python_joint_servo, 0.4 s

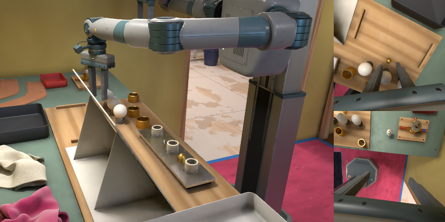R joints 61 87 -27 133 -67 115 -130, 335 -458 302, 0 0 -100, 0 -100 0, 128. L joints 89 -2 -94 69 90 -86 -73, 639 -121 104, 0 0 -100, 59 -81 0, 44. Torso joints 705. Base. Camera 895 1105 567, -37 -84 -39, -92 39 4
right.servo_j([1.068, 1.516, -0.474, 2.319, -1.162, 2.012, -2.261])
right.gripper.move(0.128)
left.servo_j([1.550, -0.042, -1.640, 1.199, 1.577, -1.498, -1.274])
left.gripper.move(0.044)
torso.move(0.705)
base.move(0.000, 0.000, 0.000)

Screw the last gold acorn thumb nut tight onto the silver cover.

right.servo_j([1.070, 1.514, -0.473, 2.317, -1.161, 2.016, -2.260])
left.servo_j([1.498, -0.046, -1.691, 1.185, 1.548, -1.435, -1.278])
